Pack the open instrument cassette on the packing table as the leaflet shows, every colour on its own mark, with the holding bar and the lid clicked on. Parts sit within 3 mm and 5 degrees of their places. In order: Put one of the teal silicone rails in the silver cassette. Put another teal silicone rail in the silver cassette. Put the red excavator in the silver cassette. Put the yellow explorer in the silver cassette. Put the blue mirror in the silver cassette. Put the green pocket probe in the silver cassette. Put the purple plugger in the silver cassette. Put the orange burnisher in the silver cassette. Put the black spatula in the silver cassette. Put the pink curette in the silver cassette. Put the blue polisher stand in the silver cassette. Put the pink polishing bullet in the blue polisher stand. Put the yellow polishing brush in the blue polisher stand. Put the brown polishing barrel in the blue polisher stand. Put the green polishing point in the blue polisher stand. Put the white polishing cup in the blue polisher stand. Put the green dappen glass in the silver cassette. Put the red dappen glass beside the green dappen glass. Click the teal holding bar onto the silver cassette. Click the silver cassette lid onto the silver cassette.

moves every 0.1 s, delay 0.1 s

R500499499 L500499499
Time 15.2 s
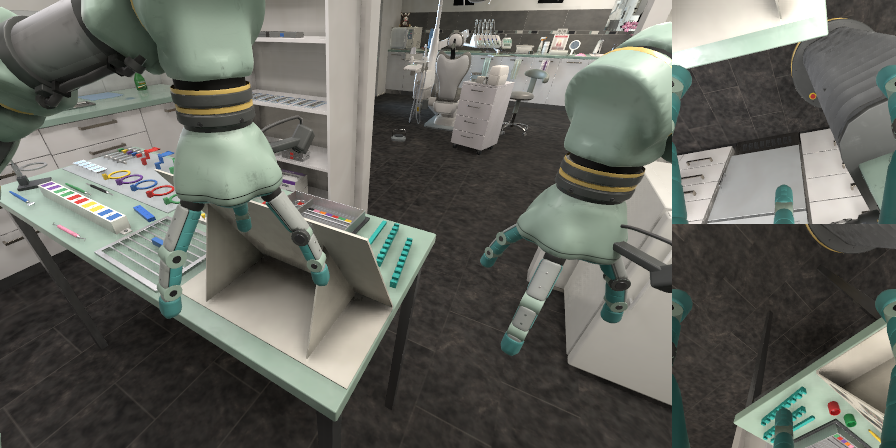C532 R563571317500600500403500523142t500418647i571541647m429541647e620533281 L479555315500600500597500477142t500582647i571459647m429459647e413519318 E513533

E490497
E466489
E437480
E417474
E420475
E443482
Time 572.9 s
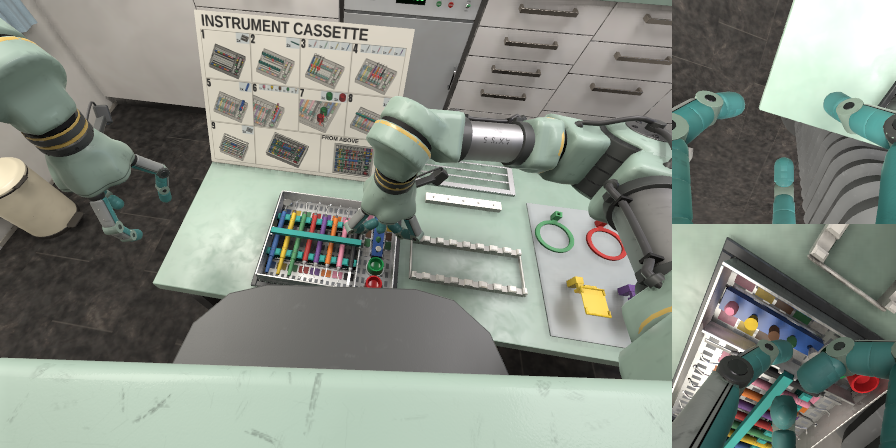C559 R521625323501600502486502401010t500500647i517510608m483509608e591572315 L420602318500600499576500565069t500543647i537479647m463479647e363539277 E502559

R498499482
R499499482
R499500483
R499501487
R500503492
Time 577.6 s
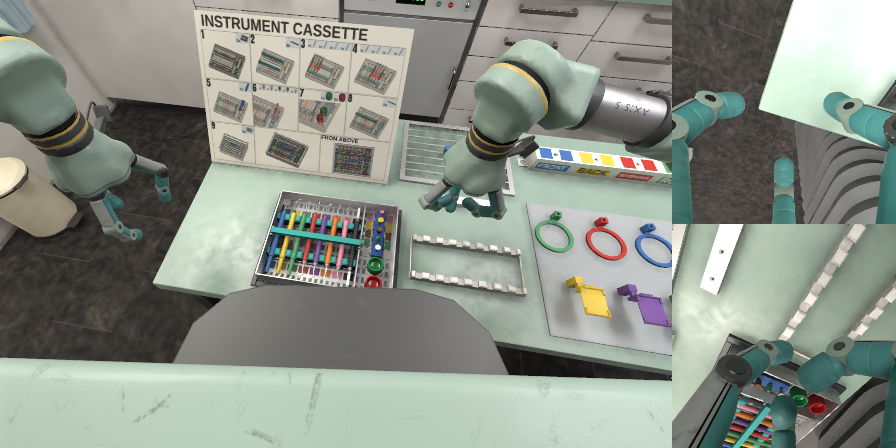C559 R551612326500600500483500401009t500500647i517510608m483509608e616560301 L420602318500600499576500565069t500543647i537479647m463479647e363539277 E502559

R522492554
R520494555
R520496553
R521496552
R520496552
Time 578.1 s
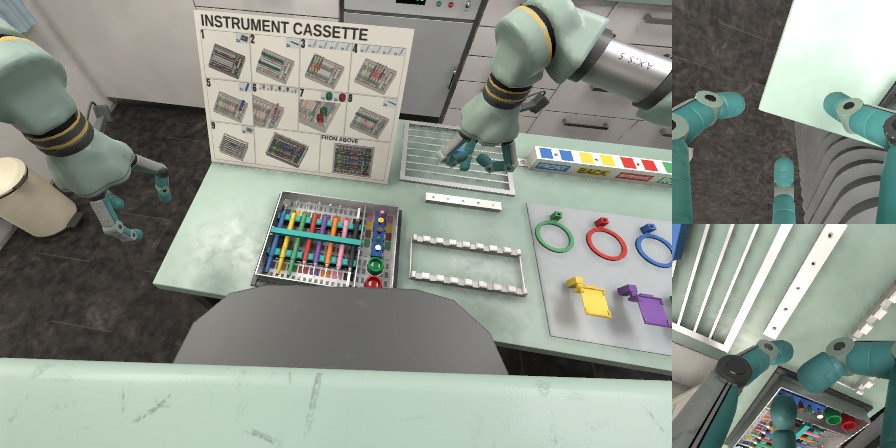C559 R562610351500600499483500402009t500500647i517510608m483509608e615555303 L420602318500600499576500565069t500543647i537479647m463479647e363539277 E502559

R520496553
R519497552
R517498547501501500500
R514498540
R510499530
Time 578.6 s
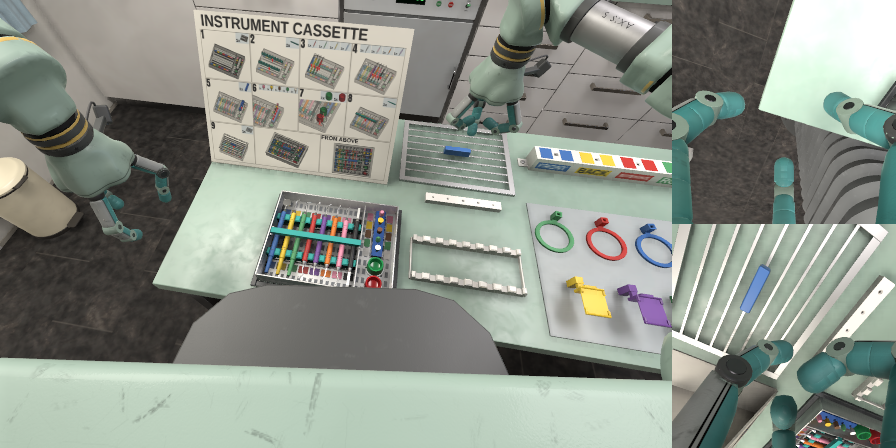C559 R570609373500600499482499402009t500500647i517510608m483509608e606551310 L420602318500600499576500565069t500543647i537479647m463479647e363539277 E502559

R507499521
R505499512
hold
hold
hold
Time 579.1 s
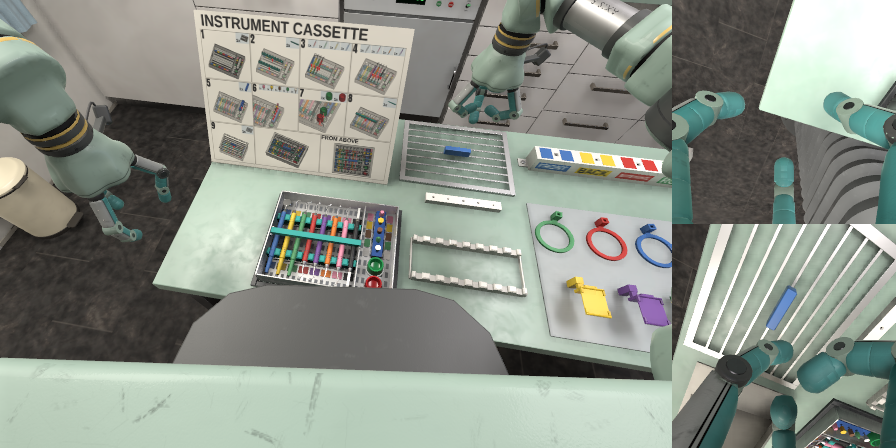C559 R572609380500600500482500402009t500500647i517510608m483509608e599550314 L420602318500600499576500565069t500543647i537479647m463479647e363539276 E502559

hold
Rt500496502i501500504m499501504
Rt500476507i508505521m492505521
Rt500453508i529517537m471517537
Rt500436501i543525533m457525533
Rt500445494i544525516m456525516
Rt500465492m473516502
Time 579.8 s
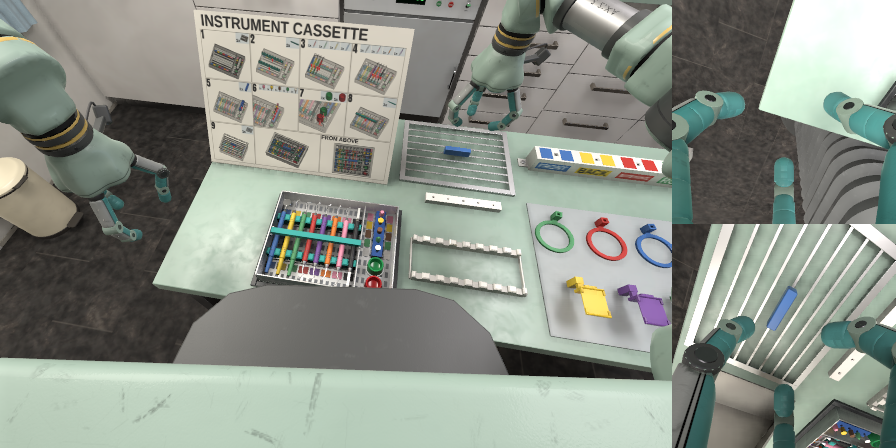C559 R572609380500600500482500402081t500453655i543525645m457525645e599550314 L420602318500600499576500565069t500543647i537479647m463479647e363539276 E502559

Ri513507498m487507498
hold
Rt500498499
R500500498t500501500i498499501m502499501
R500503499t500504501i495497502m505497502
R500507499t500507500i494497500m506497500
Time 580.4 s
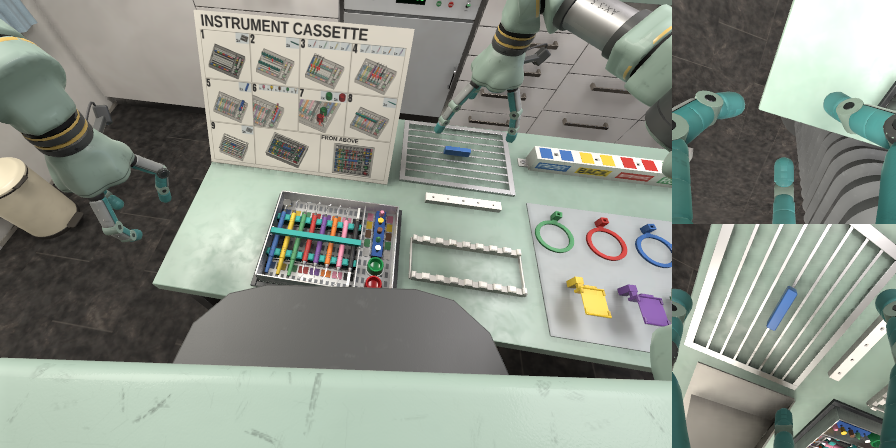C559 R572609380500600500482500402142t500418647i571541647m429541647e599550314 L420602318500600499576500565069t500543647i537479647m463479647e363539276 E502559

R500511499t500510499i492495499m509495499
R499514498t500509499i493496498
R500516497t500508499i492496499m507496499
R500517497t500507499i491495499m508495499e496516501
R501518497t500506500i490494500m509495500
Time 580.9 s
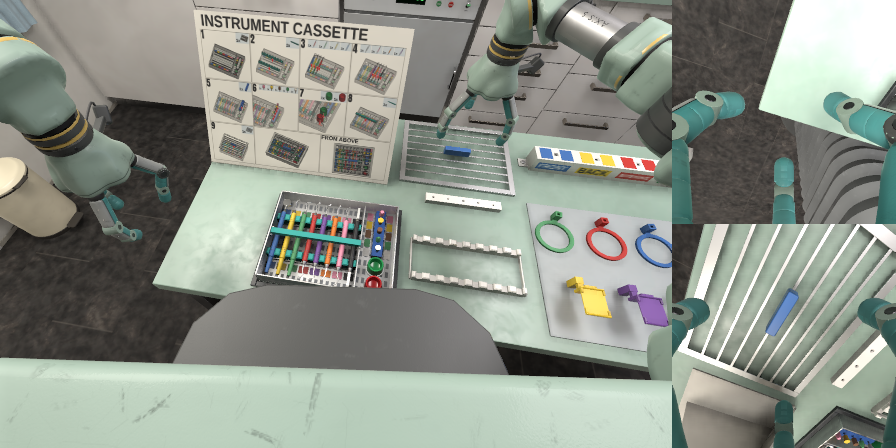C559 R572614380500600500482500402120t500432647i559534647m441534647e599553314 L420602318500600499576500565069t500543647i537479647m463479647e363539276 E502559

R500519497t500506500i490494500m510495500
R500519498t500507500i489494500m510494500
R499520498t500507500i489494500m510494500
R500521498t500508500i490494500m510494500
R500522498t500508500i490494500m510494500
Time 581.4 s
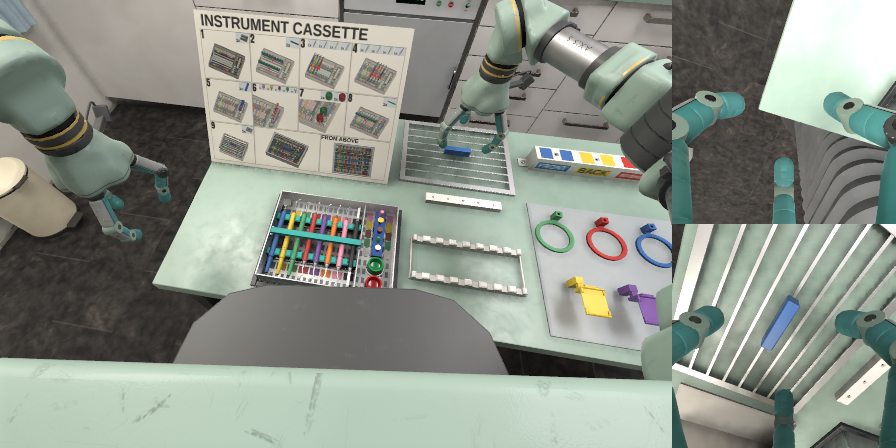C559 R572622380500600500482500402093t500441646i545526647m454527647e598559314 L420602318500600499576500565069t500543647i537479647m463479647e363539276 E502559

R500520498t500508500i490494500m510494500
R500517498t500509500i490494500m511494500
R500513498t500512500i490494500m511494500
R500508499t500512500i496497500m506496500
R500504499t500512500i496498500m505497500
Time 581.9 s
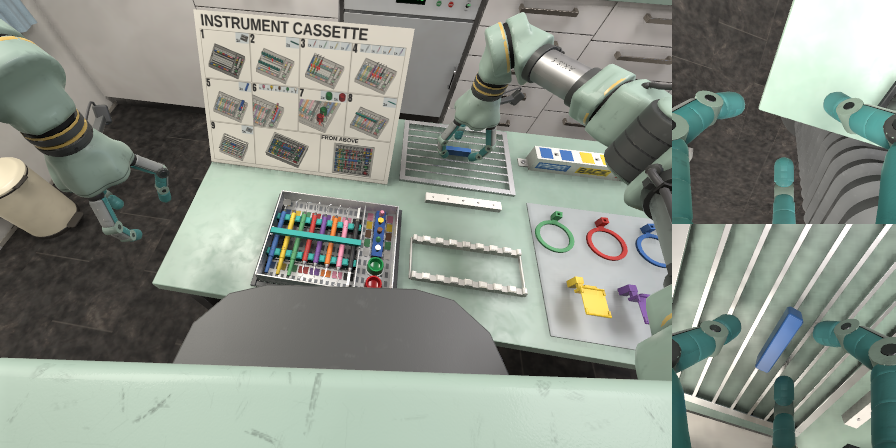C559 R572631380500600500482500402057t500457647i528516647m471517647e597564313 L420602318500600499576500565069t500543647i537479647m463479647e363539276 E502559

Rt500512500i497499500m503498500
Rt500502499i494497498m506497498
R500499498t500502500i498499500m502499500
Rt500502499i498499499m503499499
Rt500505499i498499499m503498499
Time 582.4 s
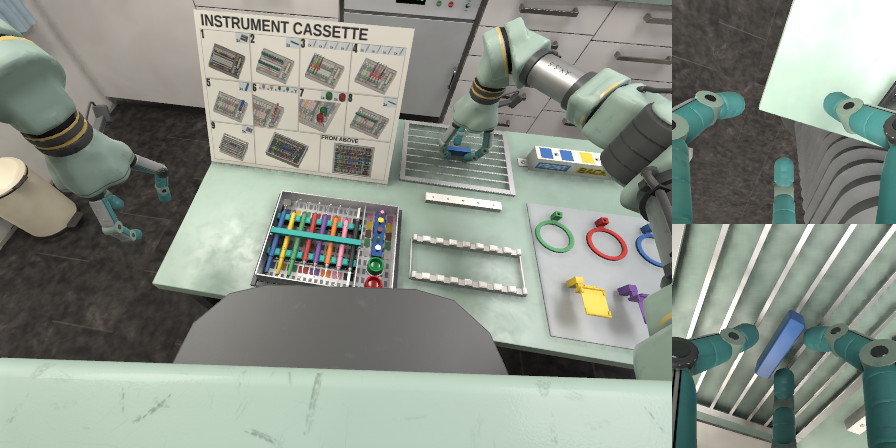C559 R572632380500600500482500402039t500469646i522513646m478513646e597565313 L420602318500600499576500565069t500543647i537479647m463479647e363539276 E502559

Rt500499500i501500500m499500500
R502499499t500504499i494496498m507496498
R503499499t500503501i499499501m501500501
R504499500t500503501i498499501m502499501
Rt500503501i499500502m502499501
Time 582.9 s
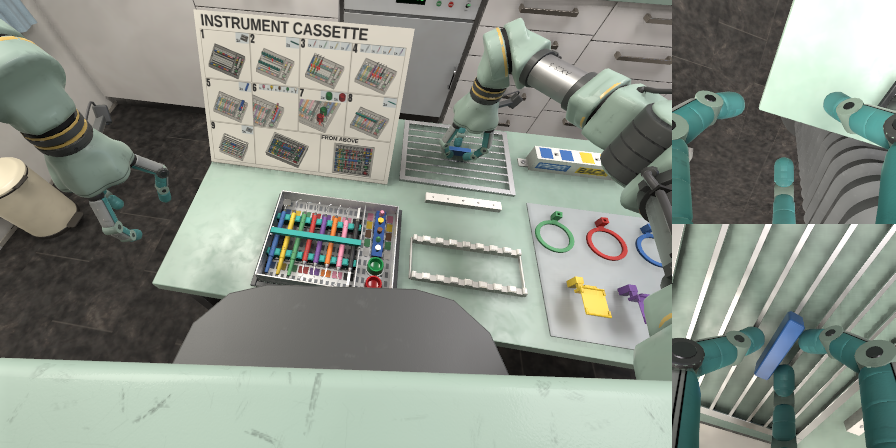C559 R572633380500600500482500402029t500474646i519511645m482511645e597565313 L420602318500600499576500565069t500543647i537479647m463479647e363539276 E502559

R501499499t500504501i497499501
Rt500505500i496498500m504498500
Rt500505500i495497500m504498500
Rt500506500i496497500m504497500
Rt500505500i496497500m504497500
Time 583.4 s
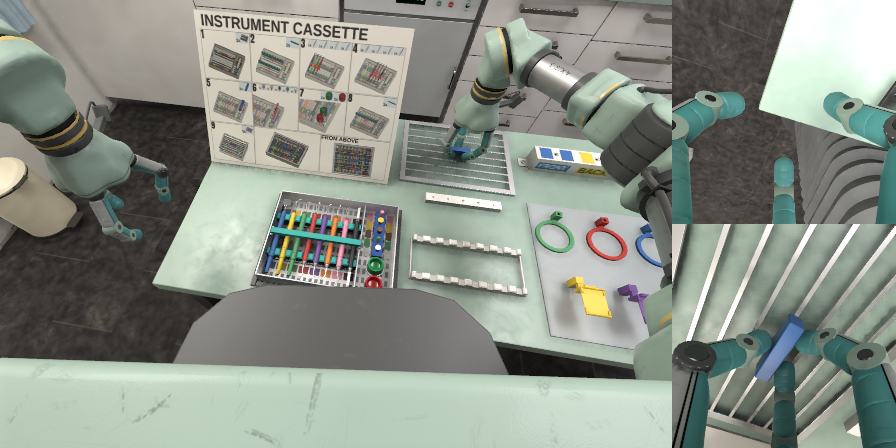C559 R572633380500600500482500402020t500481647i515509647m485509647e597565313 L420602318500600499576500565069t500543647i537479647m463479647e363539276 E502559

Rt500500499i500500499m504497500
Rt500500499m505496499
Ri501500499m506496499
Rm506496499
Rm506495499
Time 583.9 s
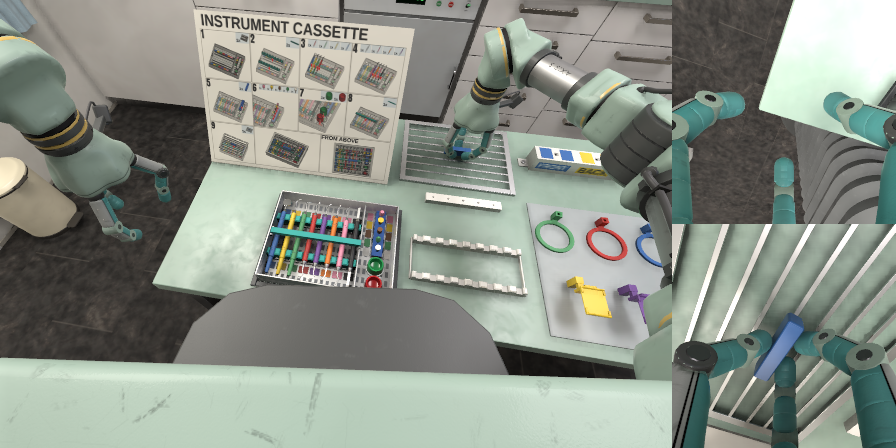C559 R572633380500600500482500402017t500480647i515509646m489508648e597565313 L420602318500600499576500565069t500543647i537479647m463479647e363539277 E502559

Rm506495499
Rt500504499i498498499m505495497
Rt500513494i487492493m515489489
Rt500521489i477487485m524484480
Rt500524486i476486482m526482476
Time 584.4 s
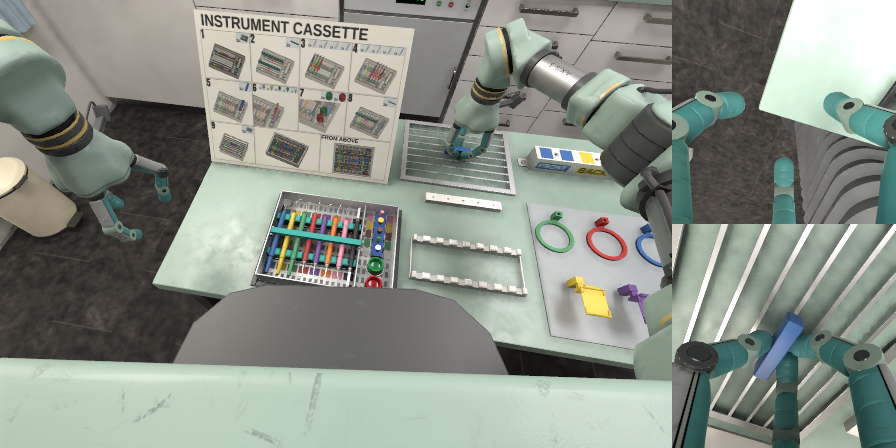C559 R572633380500600500482500402009t500481647i510507644m496506646e597565313 L420602318500600499576500565069t500543647i537479647m463479647e363539277 E502559

Rt500524486i482487486m522482479
Rm522481480
hold
R500497498i483486487m521481480
hold
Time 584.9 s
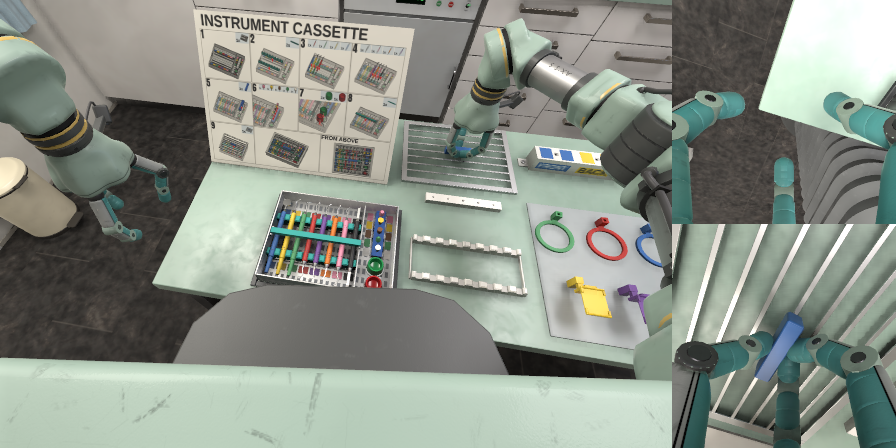C559 R572633380500600500482500402007t500482646i508506643m497506645e597565313 L420602318500600499576500565069t500543647i537479647m463479647e363539276 E502559

hold
Rt500523487i480487485m520480480
hold
hold
R501493498
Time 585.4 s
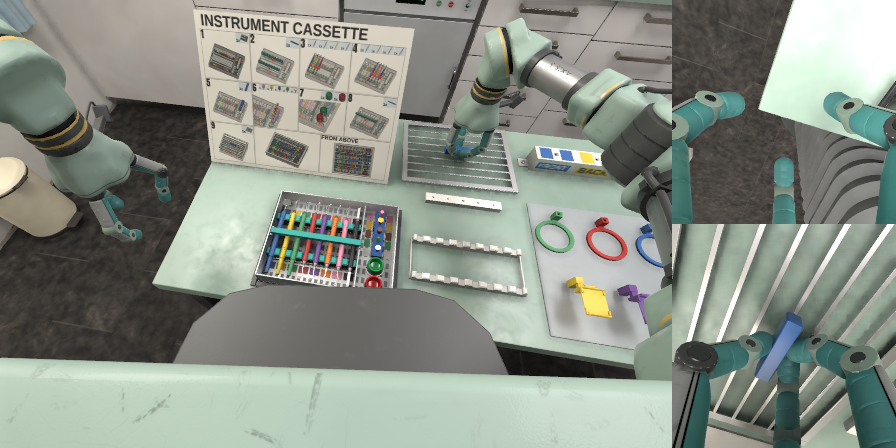C559 R572633380500600500482500402007t500482646i508506643m497506645e597565313 L420602318500600499576500565069t500543647i537479647m463479647e363539276 E502559

R501488497
R501480496t500524487m519479481
R500476494
R499471490
R498470484
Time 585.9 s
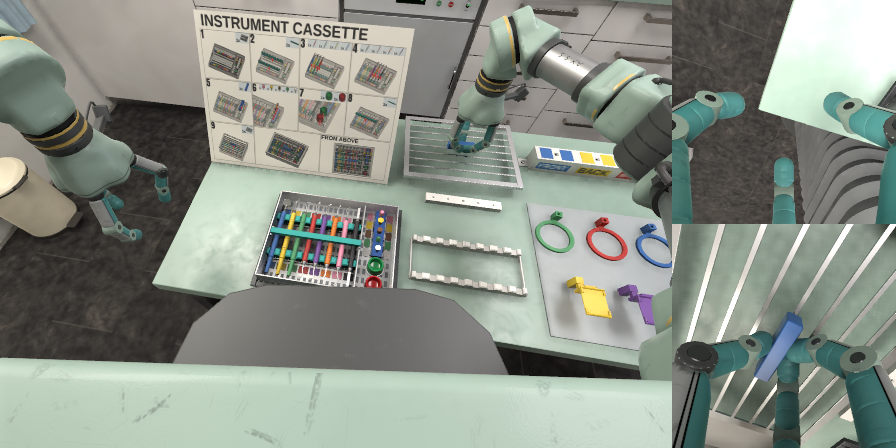C559 R572628379500600500482500402007t500482646i508506643m497506645e598562313 L420602318500600499576500565069t500543647i537479647m463479647e363539276 E502559

R497472477
R498476472
R496482468
R495488465
R493493464t500524486m518478481
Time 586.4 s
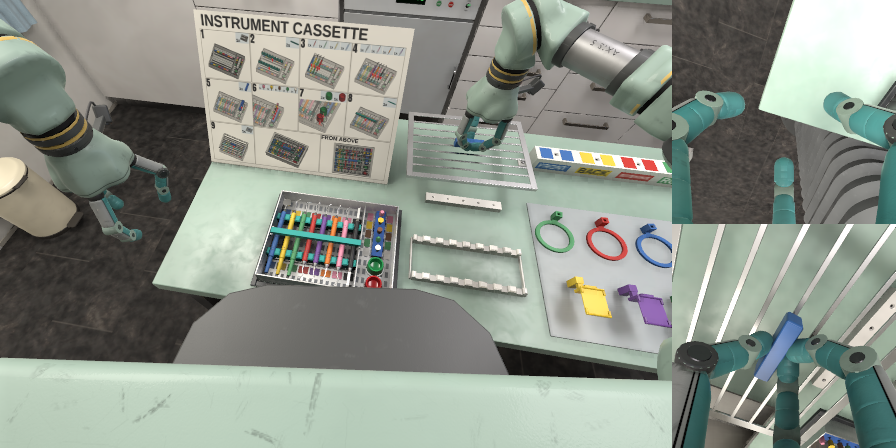C559 R571617369501600501482501402006t500482646i507506643m497506645e607557309 L420602318500600499576500565069t500543647i537479647m463479647e363539276 E502559

R493497463499501500500
R492498463
R492497463
R491496463
R491495463
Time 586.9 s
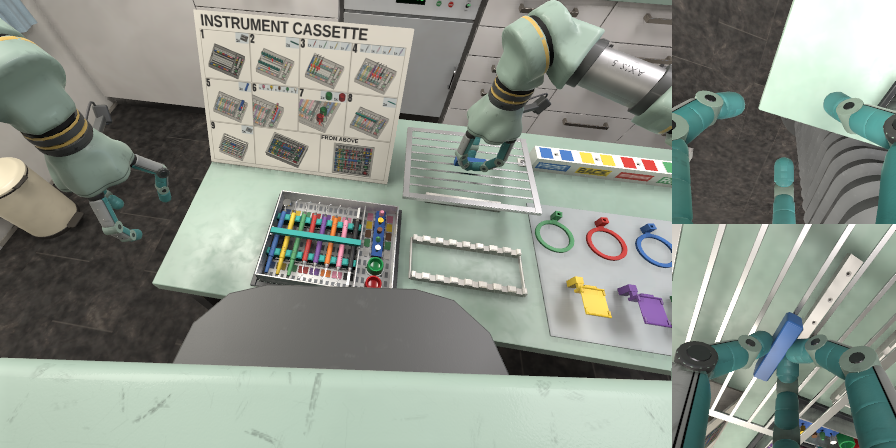C559 R567616354501600500481500402006t500482646i507506643m497506645e615557302 L420602318500600499576500565069t500543647i537479647m463479647e363539277 E502559

R490496463
R491497462m517478482
R490498463500501500500e508508491
R490499464
R489499465
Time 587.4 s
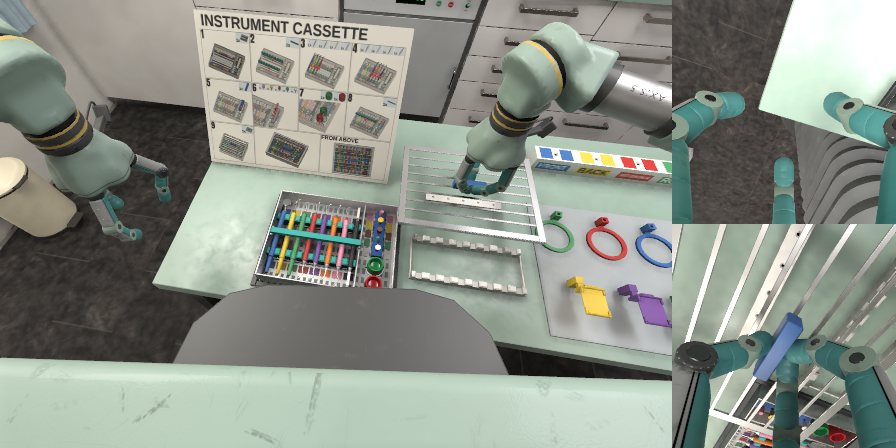C559 R564615340501600500481500402006t500482646i507506643m497505645e620558297 L420602318500600499576500565069t500543647i537479647m463479647e363539277 E502559

R489499465499501501500
R486499466
R482500469
R475499476t501525485m517477482
R469498483
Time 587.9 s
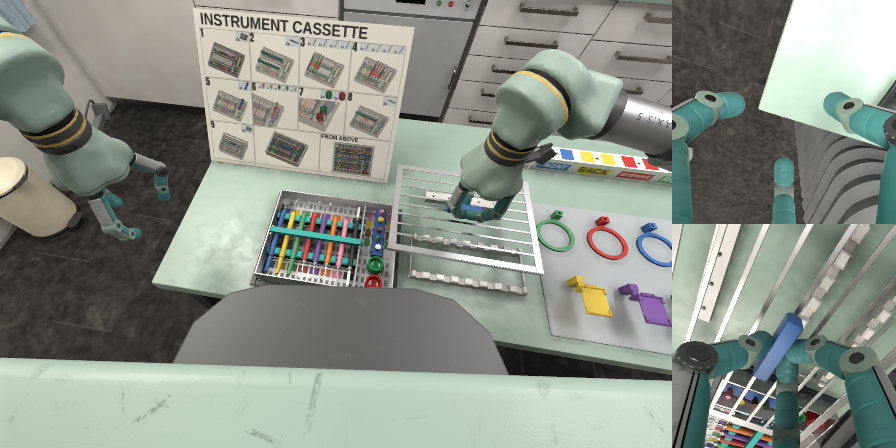C559 R557615325500600500479500402006t500482646i507506643m496505645e621561295 L420601318500600499576500565069t500543647i537479647m463479647e363539277 E502559

R465498490
R464499493
R464500495500501500500t500524487m524483478
R464500494
R464500494
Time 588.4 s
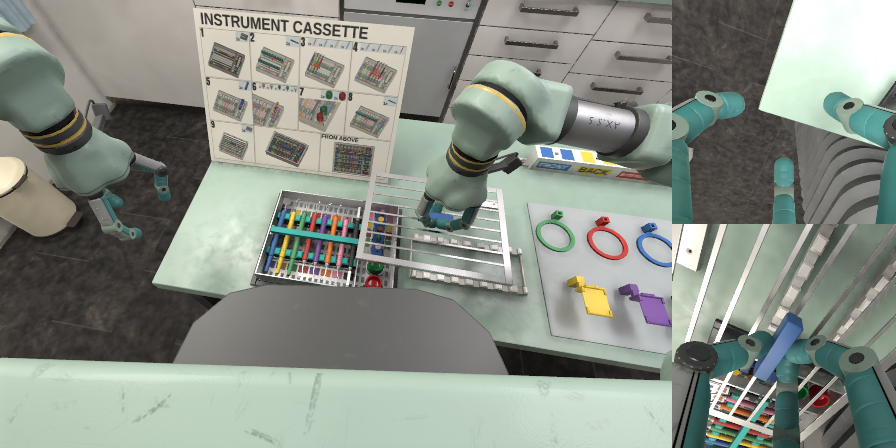C559 R544615322500600500479500402006t500482646i507506643m496506645e612563304 L420601318500600499576500565069t500543647i537479647m463479647e363539277 E502559

R465499495
R465498497
R466497497
R466497496
R465498496
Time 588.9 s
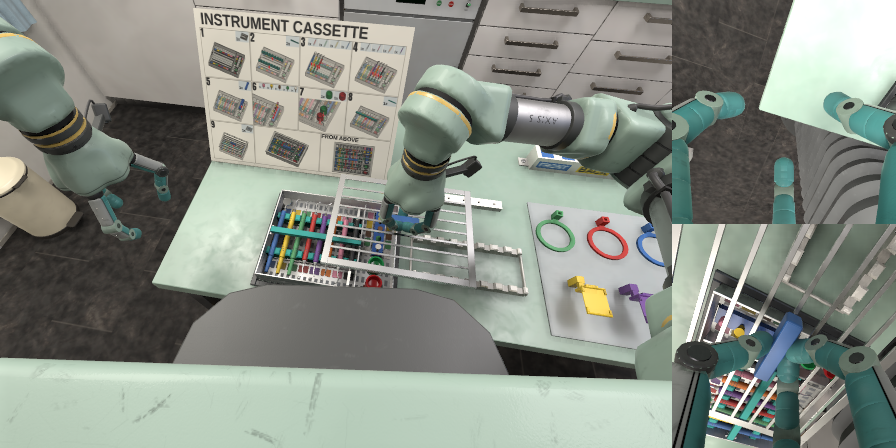C559 R527615320500600500478500402006t500482646i507506643m497506645e598565313 L420601318500600499576500565069t500543647i537479647m463479647e363539277 E502559

R466498496
R466499497500501500500
R466499497
R464501497
R463502497
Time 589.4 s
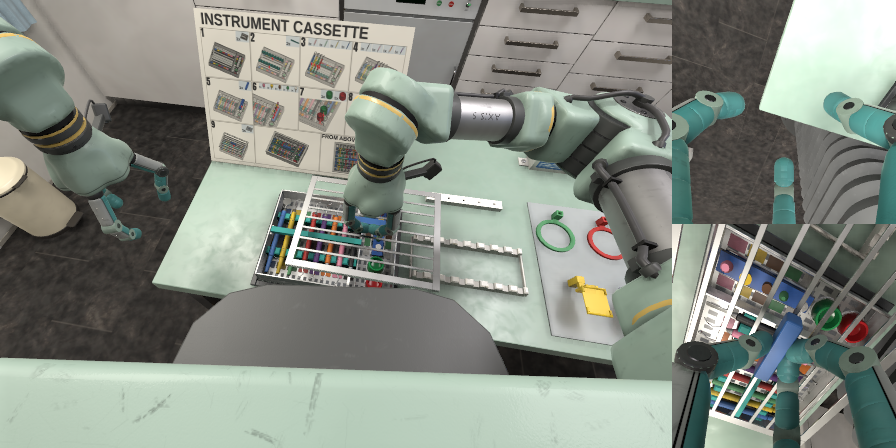C559 R513615319501600499478500403006t500482646i507506643m497506645e583566319 L420601318500600499576500565069t500543647i537479647m463479647e363539277 E502559

R465503496
R471507497e471511503
R479510498
R487512500
R493511501e493505500
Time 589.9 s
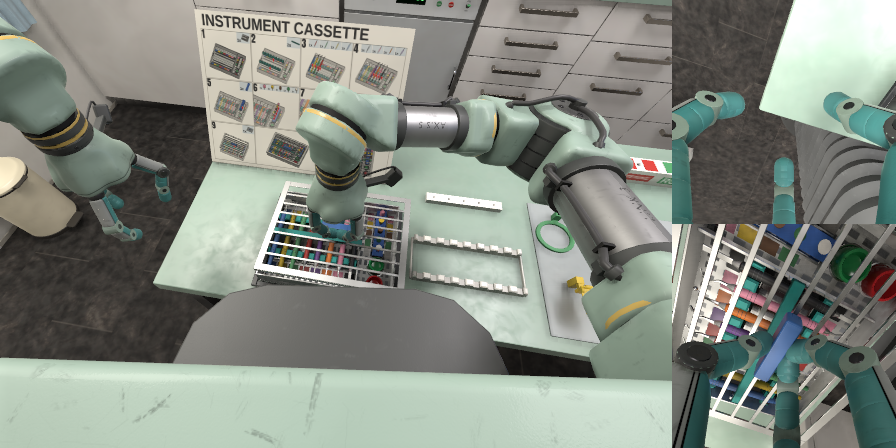C559 R500619318501600499478500403006t500482646i507506643m497506645e570570322 L420602318500600499576500565069t500543647i537479647m463479647e364539277 E502559

R497507500
hold
hold
hold
hold
hold
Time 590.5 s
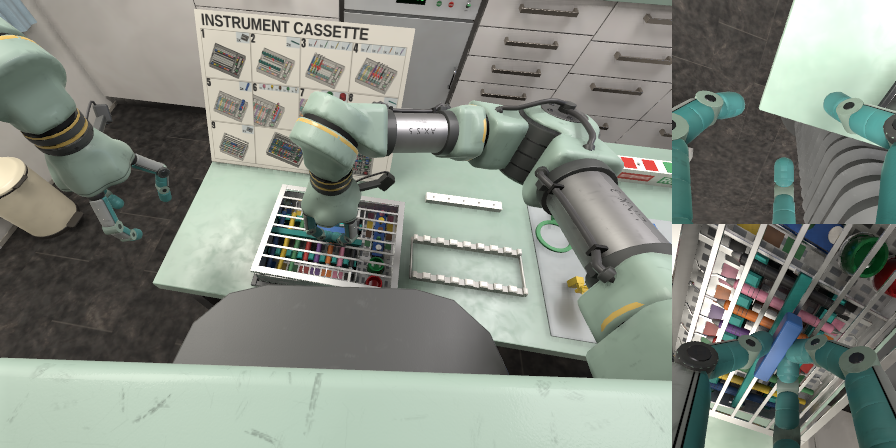C559 R498622319500600500478500403006t500482646i507506643m497506645e567571322 L420602318500600499576500565069t500543647i537479647m463479647e364539277 E502559

hold
R502499500
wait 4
R500499498501500500500
R500500498502499501500
R499501498503498501500
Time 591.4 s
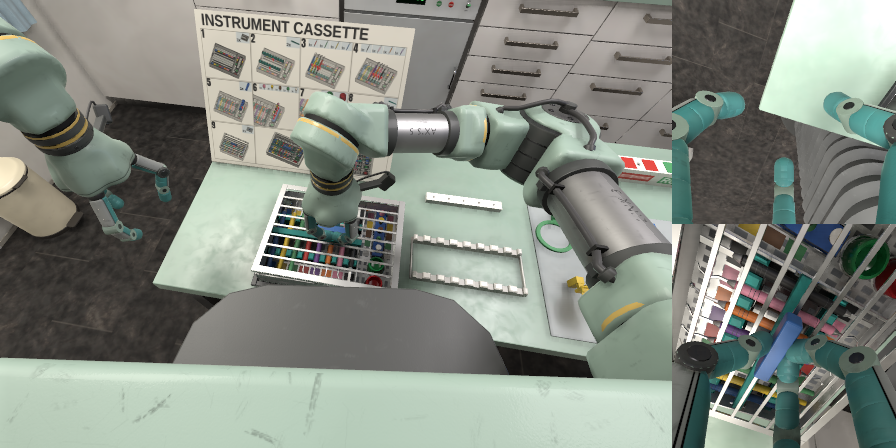C559 R498622319500600500478500403006t500482646i507506643m497506645e568571322 L420602318500600499576500565069t500543647i537479647m463479647e364539277 E502559

R499501498503498501500
R499501498
R499501498e498496501
R500501499501500500500
R501501499e500492502
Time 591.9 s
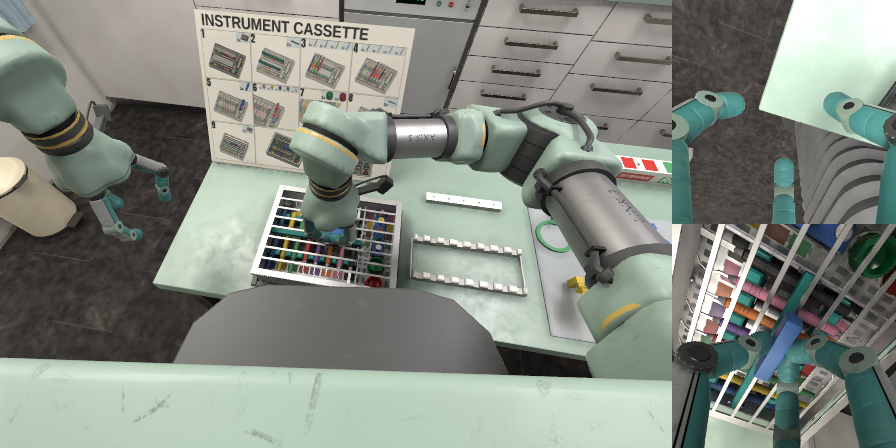C559 R497623319500600503480503402006t500482646i507506643m497506645e567572322 L420602318500600499576500565069t500543647i537479647m463479647e364539277 E502559

hold
hold
R501498499
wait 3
R501499499
R501500499
hold
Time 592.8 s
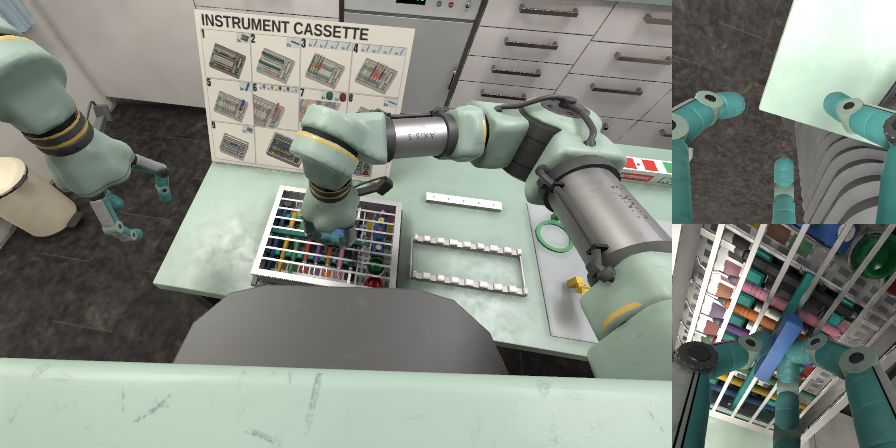C559 R497624319500600503479503402006t500482646i507506643m497506645e568570322 L420602318500600499576500565069t500543647i537479647m463479647e364539277 E502559

R501501500
R501501500
R501501500
R501501499
R501501499
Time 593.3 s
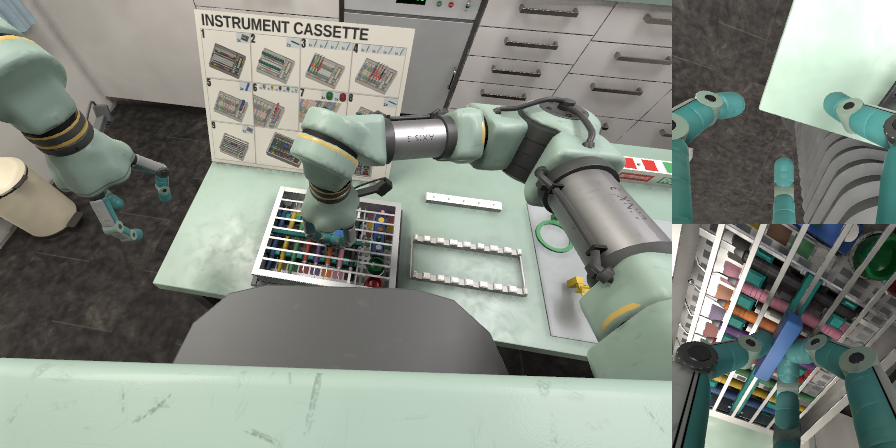C559 R497625319500600503479503402006t500482646i507506643m497506645e568571322 L420602318500600499576500565069t500543647i537479647m463479647e364539277 E502559

R501502499
R500501500
R500500500
R500501500
R500502500m523482479
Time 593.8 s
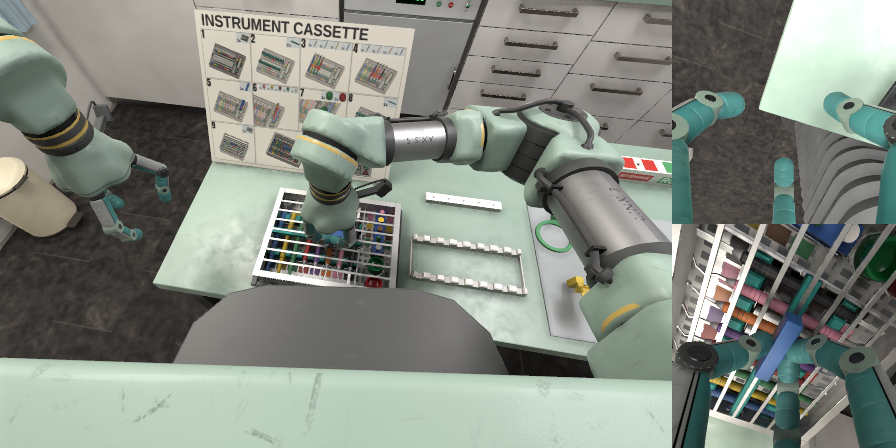C559 R497626319500600503479503402006t500482646i507506643m497506645e567571322 L420602318500600499576500565069t500543647i537479647m463479647e363539277 E502559

hold
R501498499
R500498499
hold
hold
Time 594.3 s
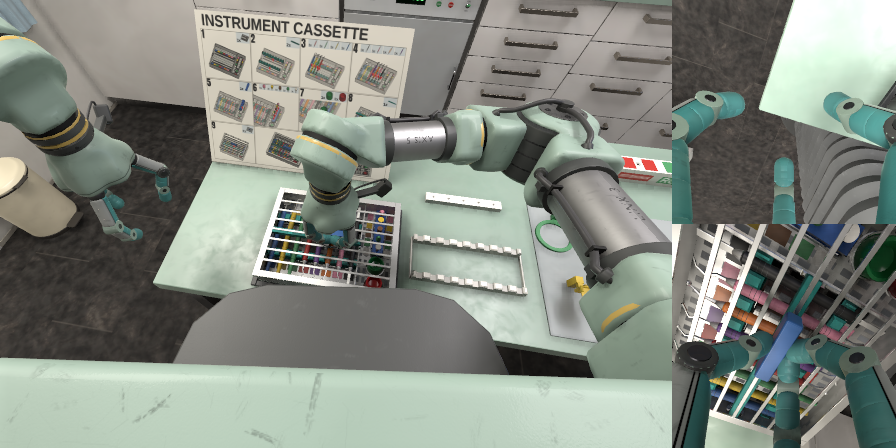C559 R497626319500600503479503402006t500482646i507506643m497506645e567571322 L420602319500600499576500565069t500543647i537479647m463479647e363539277 E502559

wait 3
R500501500
R500503500
R500505500
hold
R500505500
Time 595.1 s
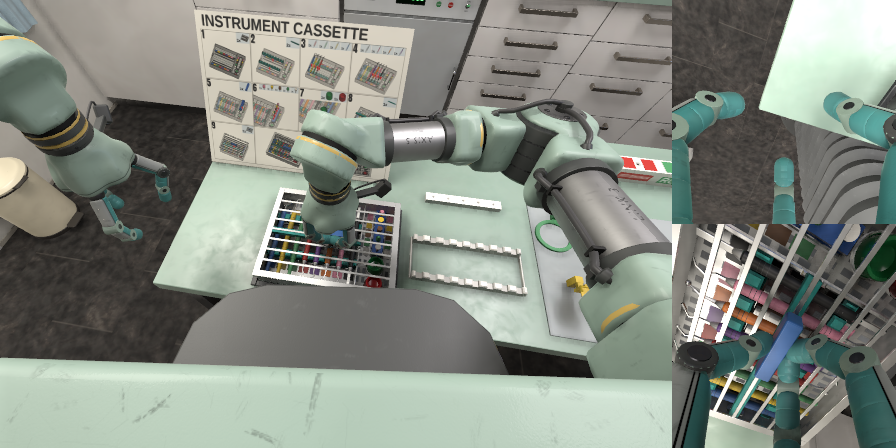C559 R497626319500600504479503402006t500482646i507506643m497506645e567571322 L420602318500600499576500565069t500543647i537479647m463479647e363539277 E502559

hold
R500506500
hold
hold
hold
hold
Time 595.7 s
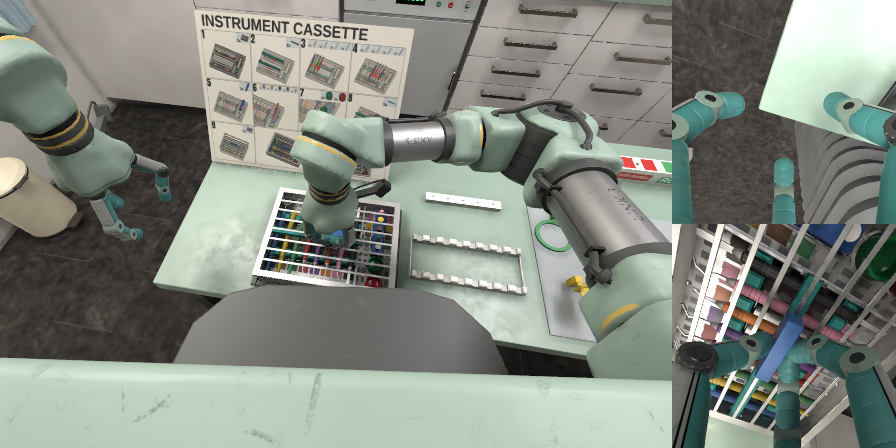C559 R497626320500600504479504402006t500482646i507506643m498506645e567571323 L420602319500600499576500565069t500543647i537479647m463479647e363539278 E502559

hold
R501507499
R501508499
R501509499
R501509499
R502510499
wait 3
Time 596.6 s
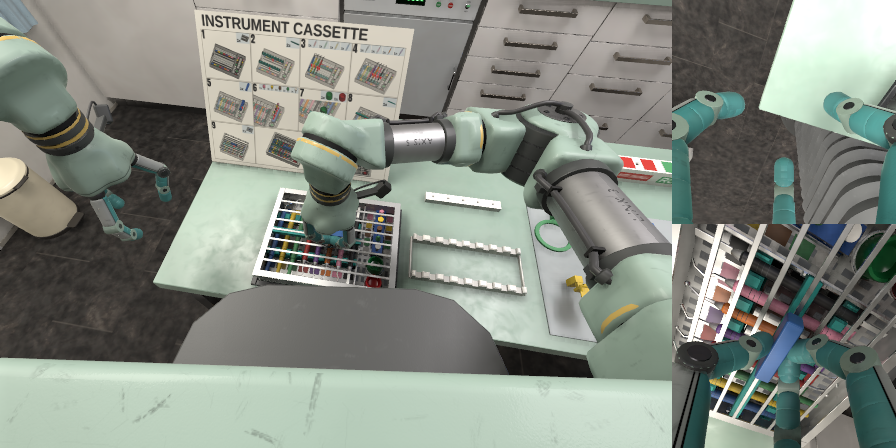C560 R493627319499600504479504402006t500483646i507506643m498506645e563573322 L416603318500600499576500565069t500543647i537479647m463479647e359540277 E502559

R502510499
hold
hold
R502510498
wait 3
R502509498t500520490i484488489m520484483
R502505498t500517492i488490492m516486487
R502502498t500514494i490492494m513487490
R502500498t500513494i492493495m511488491
R502500498t500512495i493494496m510489492
R502500498t500511495i494495496m509490492
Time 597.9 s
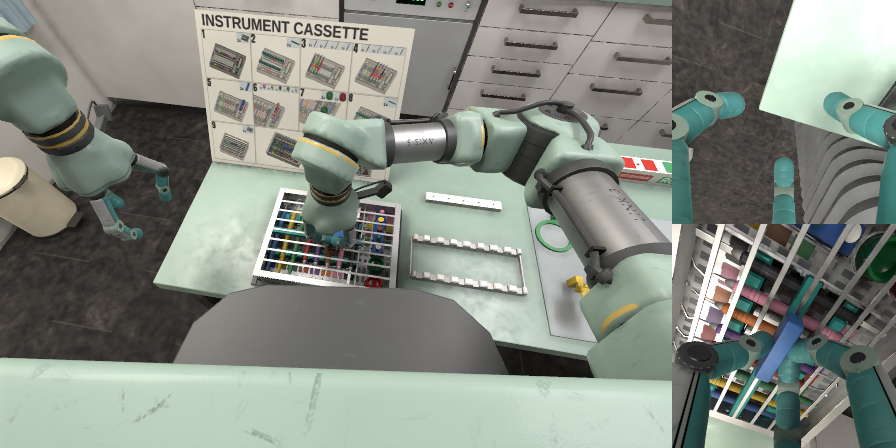C559 R497626319499600504479504402007t500482646i508507643m497507645e568571322 L420602319500600499576500565069t500543647i537479647m463479647e364539277 E502559

R502499498i495495497m508490493
Rt500510496
R502499498i496495497m508490494
Rm508491494
hold
Rm507491494
Rt500510496i496496498
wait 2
Rt500509496i497497498m506492495
Rt500508497i498497499m505493497
Rt500507497i499498499m504494497
R502498499i500498500m503494497
Rt500506497i500499500
Ri500499500m502495498
R501499498t500506498i501499500
hold
Rm502495498
hold
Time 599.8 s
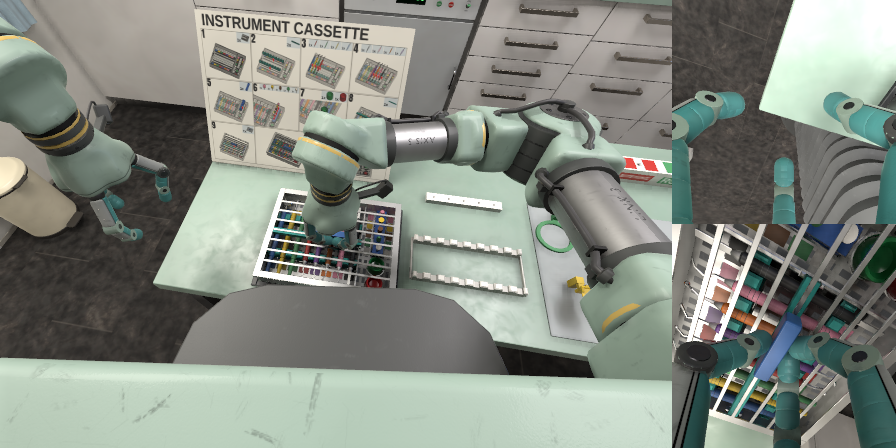C559 R498626319500600503480503402010t500481647i511507644m496507646e568571322 L420602318500600499576500565069t500543647i537479647m463479647e364539277 E502559

hold
hold
hold
hold
hold
hold
R501498499
hold
Ri501499500m501496498
R501497499
hold
hold
R501496499
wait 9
Rt500503499i500499500m501498499
Rt500499500i500499500m500499500
Rt500498500i501501500m498501500
Rt500497500i503502500m497501500
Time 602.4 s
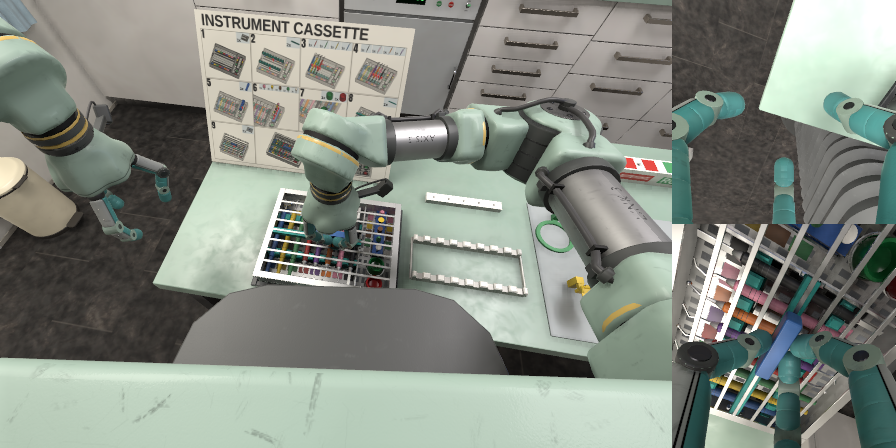C559 R498625319500600503479503402012t500480647i512508645m496508646e568571322 L420602318500600499576500565069t500543647i537479647m463479647e364539277 E502559

Rt500497500i504502500m496502500
Rt500497499i505502500m491504500
Rt500500499i504501501m489503501
Rm490502501
R500498499t500498500i505503501m490502501
